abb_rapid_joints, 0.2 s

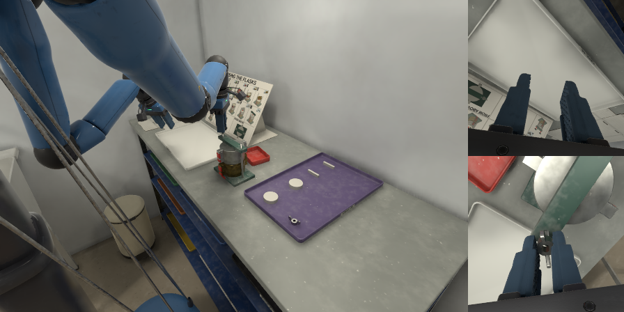R joints -39 41 57 0 -98 -85, 533 153 180, -1 0 -100, -83 -55 1, 17. L joints 20 -15 131 0 -92 7, 398 331 189, 39 14 -91, -44 89 -6, 35. Torso joints 842. Base. Camera -2 -529 580, 56 65 -52, 73 -68 -6
T_ROB_R: MoveAbsJ [-39.1,40.9,57.1,0.2,-98.3,-84.6], vmax, fine, tool0;
T_ROB_R: g_MoveTo 16.8;
T_ROB_L: MoveAbsJ [20.2,-14.7,130.9,0.4,-91.6,6.9], vmax, fine, tool0;
T_ROB_L: g_MoveTo 34.5;
Set_torso [841.7];
Set_base [0.0,0.0,0.0];

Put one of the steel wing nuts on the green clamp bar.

T_ROB_R: MoveAbsJ [-39.1,40.7,56.9,0.2,-97.9,-84.6], vmax, fine, tool0;
T_ROB_R: g_MoveTo 0.0;
Set_base [0.0,-0.1,0.0];
